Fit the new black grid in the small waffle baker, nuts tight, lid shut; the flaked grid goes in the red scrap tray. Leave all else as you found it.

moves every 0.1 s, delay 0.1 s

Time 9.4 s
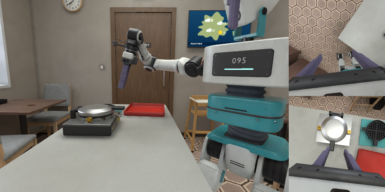C509 R470525455471596500503501600060e512492520 L554481320500600500434500575128e620447320

R506517493500500509500
R507517494500500509500
R508517494500500510500
R508518494500500510500
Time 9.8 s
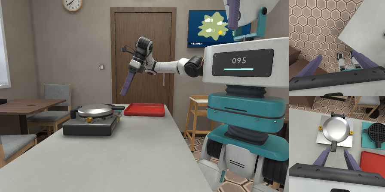C509 R473533452457590501503500600060e513496521 L554481320500600500434500575128e620447320

R508518493500500509500
R507517493500500509500
R505511494500499507500
R502505497
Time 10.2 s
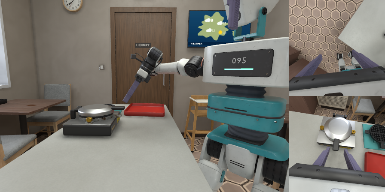C509 R476540449445584501503500600060e514498522 L554481320500600500434500575128e620447320

hold
hold
hold
R496505500500500500486
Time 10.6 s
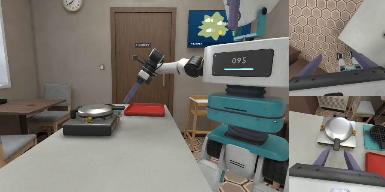C509 R476540449445583501502500600060e514498522 L554481320500600500434500575128e620447320

R492511500
R491513501500500501500
R491513500
R491513500500500501500e500497502
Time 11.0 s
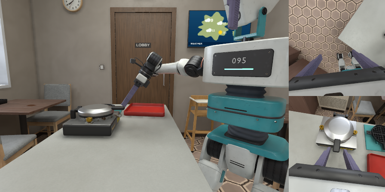C509 R472545449444583501502500600046e515499522 L554481320500600500434500575128e620447319

R492512500e500495501
R492511499500500501500
R491510499
R494507500
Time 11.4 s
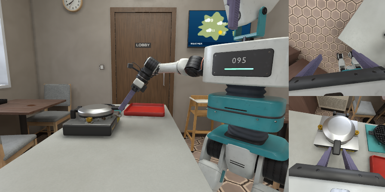C509 R469550449443582501503500600046e514498522 L554481320500600500434500575128e620447319

hold
hold
hold
R501499499500499500497
R501499498
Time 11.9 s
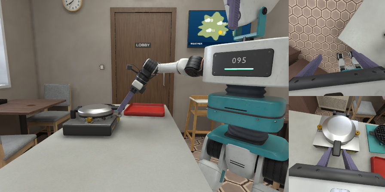C509 R468551449443582501502500600046e515498523 L554481320500600500434500575128e620447319

hold
hold
R500501500500500500497
hold
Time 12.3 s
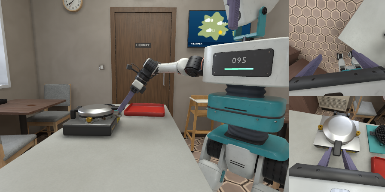C509 R468551448443582501502500600040e514498522 L554481320500600500434500575128e620447319

R500500500500500500497
hold
R500500500500500500497
hold
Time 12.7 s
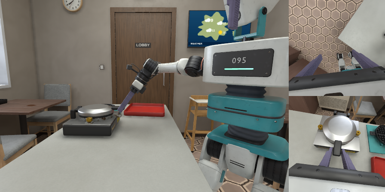C509 R468551448443582501502500600034e514498522 L554481320500600500434500575128e620447319

R500500500500500500497
hold
R500500500500500500497
hold
hold
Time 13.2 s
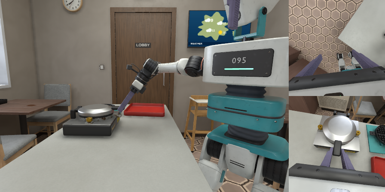C509 R468551448443582501502500600032e514497522 L554481320500600500434500575128e620447319

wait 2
R500496500
R500493500
R500489500
R500487500
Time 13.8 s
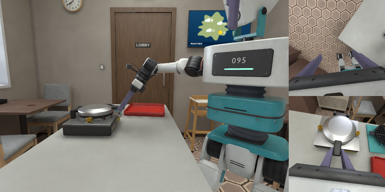C509 R468549448444583501502500600032e514497522 L553481320500600500434500575128e620447319

R500483499
R499480499
R498480498
R496481498
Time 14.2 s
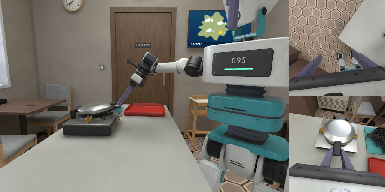C509 R467542448444583501502500600032e513496521 L553481320500600500434500575128e620447319

R495481498
R494480497
R493480497
R492481497
